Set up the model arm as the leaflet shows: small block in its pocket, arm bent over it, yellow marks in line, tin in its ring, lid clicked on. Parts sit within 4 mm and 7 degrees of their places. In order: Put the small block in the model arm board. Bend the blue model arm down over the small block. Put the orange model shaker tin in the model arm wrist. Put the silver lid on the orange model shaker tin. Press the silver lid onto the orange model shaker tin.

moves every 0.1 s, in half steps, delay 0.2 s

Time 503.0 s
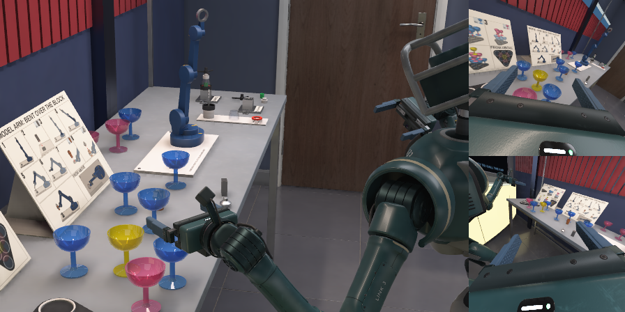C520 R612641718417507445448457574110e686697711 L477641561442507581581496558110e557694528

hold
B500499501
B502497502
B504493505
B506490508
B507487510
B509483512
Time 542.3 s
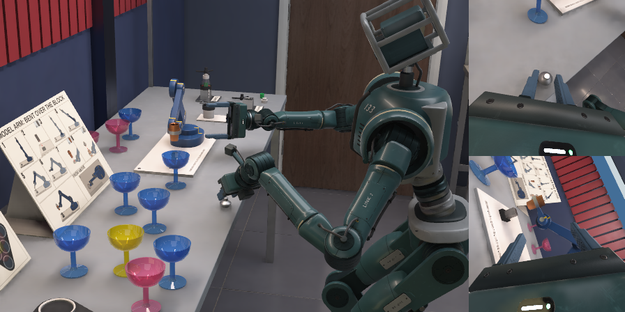C520 R483665791410491458502401515089e602676842 L498691698461567563585500553032e568687616

hold
hold
L500500500500500500468
hold
hold
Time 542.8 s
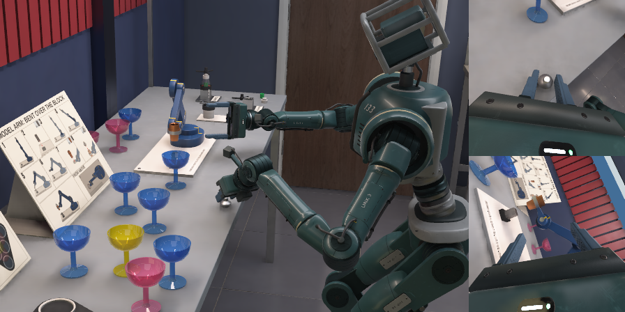C520 R483665791410491458502401515089e602676842 L498692699461567563585500553032e568687616

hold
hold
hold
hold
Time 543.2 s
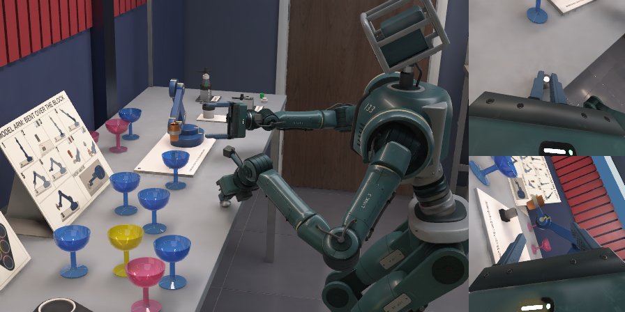C520 R483665791410491458502401515089e602676842 L498692699461567563585500553013e568687616

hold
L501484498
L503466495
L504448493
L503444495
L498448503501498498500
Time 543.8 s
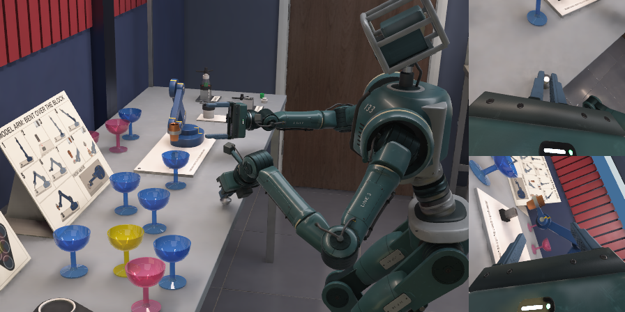C520 R483665791410491458502401515089e602676842 L498688698461567563585500553013e567686615

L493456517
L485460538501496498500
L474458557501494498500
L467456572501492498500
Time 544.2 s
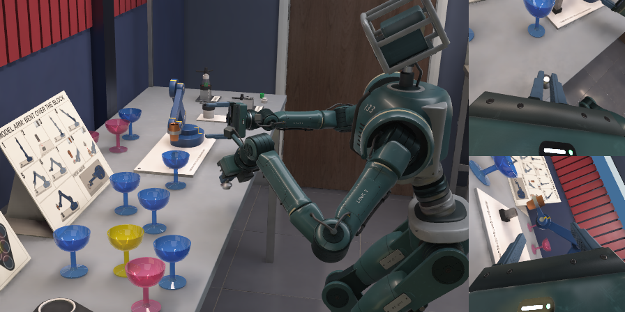C520 R483665791410491458502401515089e602676842 L498676700460567563584499554013e558682620

L464456577501490498500
L459454576501490498500
L454452573500488500500
L453450572500486500500
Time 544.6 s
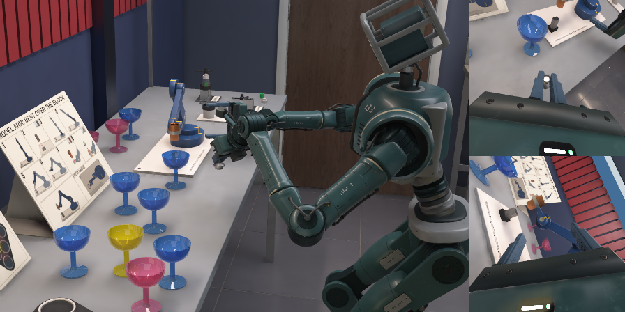C520 R483665791410491458502401515089e602676842 L490666716457567561580497560013e544677636

L454452573499486502500
L458454575499486502500e463456586
L460456579498486503500e471456588
L463462581498484503500
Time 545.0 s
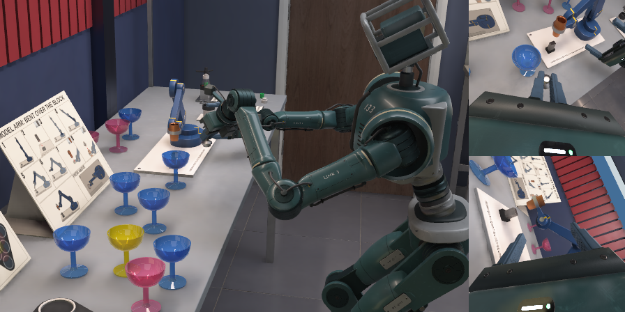C520 R483665791410491458502401515089e602676842 L481656732452567556574497568013e534667655

L465470580498484503500
L461486570498486503500
L458500556498490503500
L466508537
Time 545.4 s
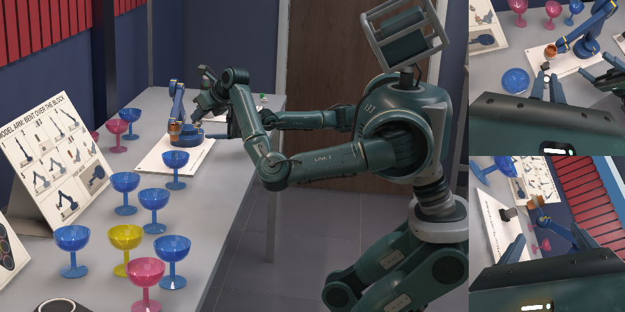C520 R483665791410491458502401515089e602676842 L474648748445568549566499575013e531659669

L476510522501498503500
L487508508502498501500
L494504501
hold
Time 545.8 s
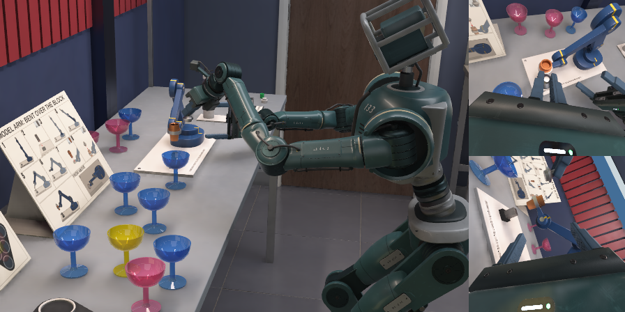C520 R483665791410491458502401515089e602676842 L466649758442567546562501578013e531654679

hold
hold
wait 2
L486502510
L472502520
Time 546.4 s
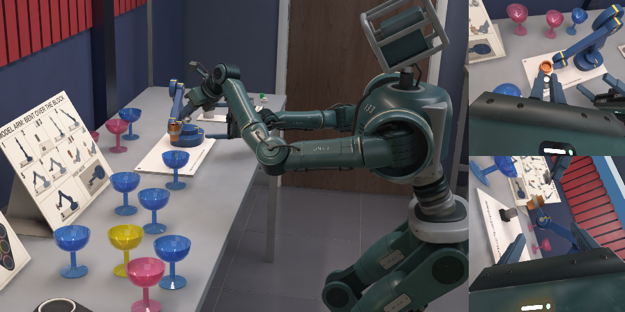C520 R483665791410491458502401515089e602676842 L466649758442567546562501578013e531654679

L463502531501500503500
L458504535502500504500
L467514524
L482522512
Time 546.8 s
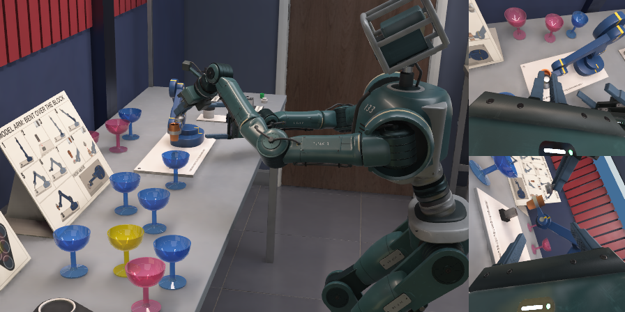C520 R483665791410491458502401515089e602676842 L459650764442567546563501578013e532649687

L492522504
L499518502
L500512500
hold
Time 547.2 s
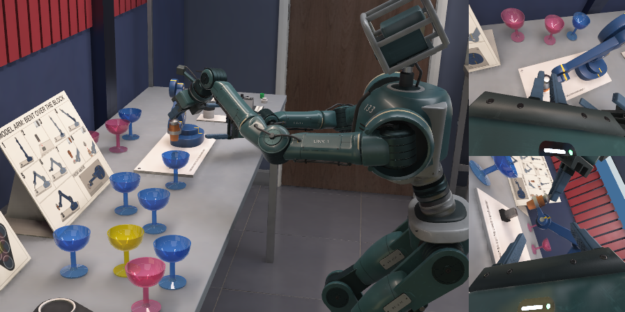C520 R483665791410491458502401515089e602676842 L456654766441566547563501578013e533650688

hold
hold
L500498500500500500521
hold
hold
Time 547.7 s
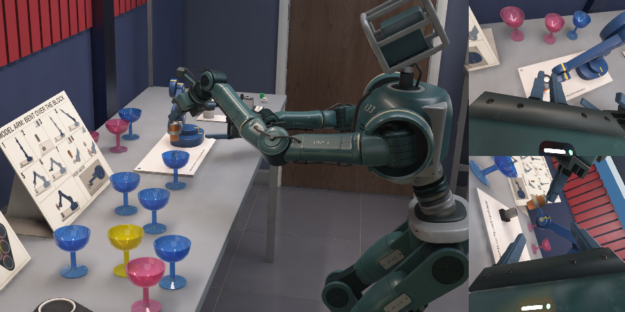C520 R483665791410491458502401515089e602676842 L456655766441566547563500578013e533650688

hold
hold
hold
hold
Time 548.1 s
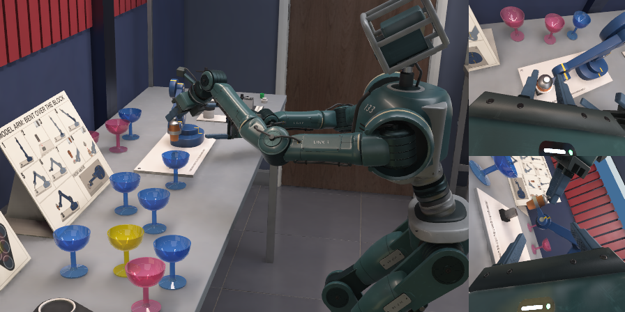C520 R483665791410491458502401515089e602676842 L456655766441566547563500578034e533650688

hold
R496498488503498499500 L511490490
R490498475508494498500 L524476482
R485496461514492500500 L536460471
R484496456516492501500 L545452465
R479496455513492499500 L547452464e495504468
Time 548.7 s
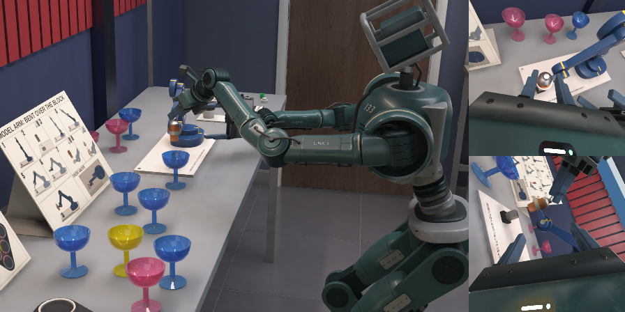C520 R482665788411493456501401512089e600674842 L459652764441566547562501578034e532651685

R474498464508494498500 L545458468e496502473
R467500466506496499500 L534470474e497500479
R460500469 L522480481
R465498477503500499500 L513490492
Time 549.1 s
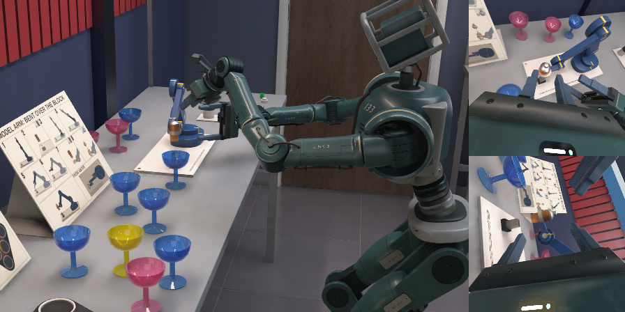C520 R477664779413498451501400503089e592669840 L469642756441566547562501578034e530651678

R477500485
R488500492
hold
hold
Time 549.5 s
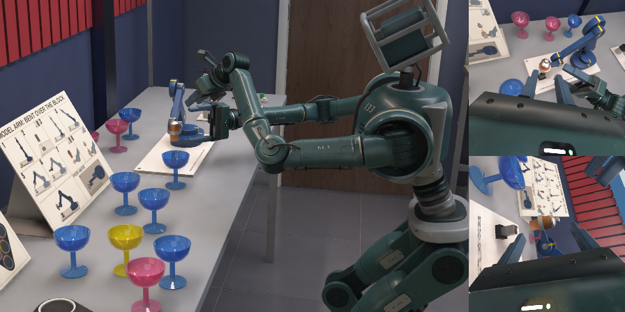C520 R470664774413499450500400501089e584668836 L472640754441566547562501578034e530651676

hold
hold
R490502493
R478504483498502499500
R468504476
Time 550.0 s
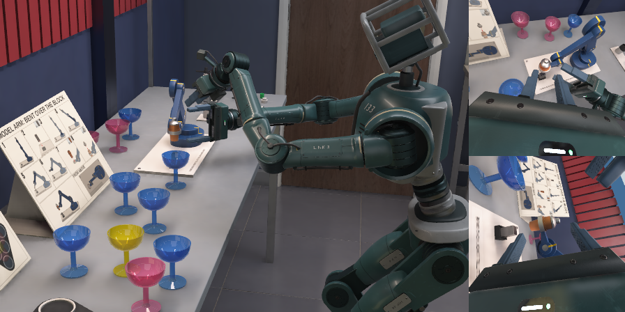C520 R469664774413499450500400501089e583668835 L472640754441566547562501578034e530651676

R463504476500502500496
R465500477
R467502478
R472498484
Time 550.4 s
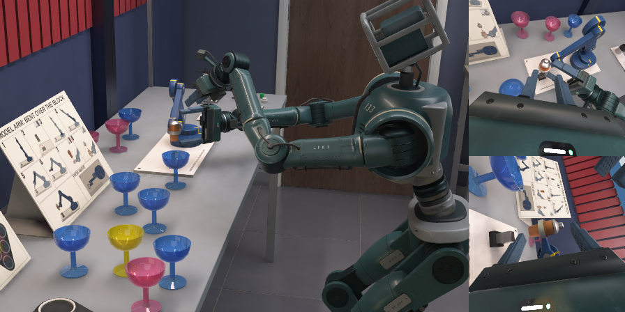C520 R462665769413499451500400501085e576669828 L472640754441566547562501578034e530651676

R481498490
R491500496
R497500498500500500460
R499500497500498500460
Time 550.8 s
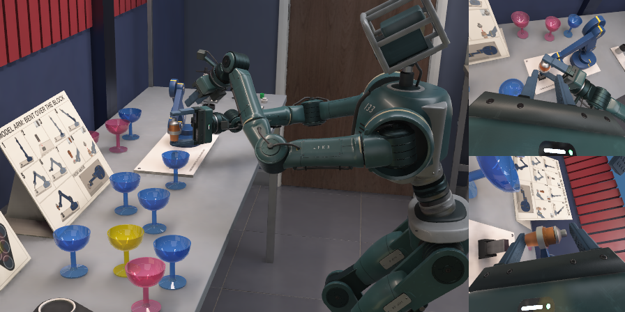C520 R456664766413499451500400502085e572666826 L472640754441566547562501578034e530651676

R500500500500496500460
R501500503500498500460
R502500501500500500460
R500502500500500500460
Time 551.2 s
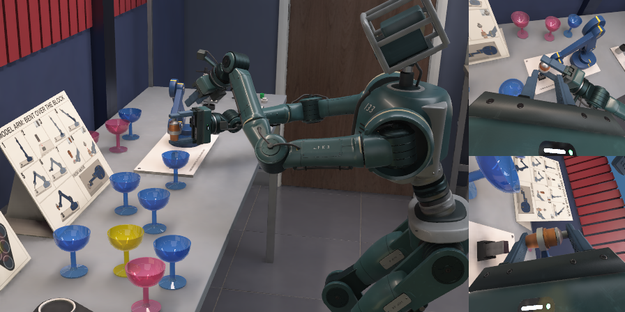C520 R456665766413499450500400502072e571663826 L472640754441566547562501578034e530651676

R500500500500500500460
R500498500
hold
hold
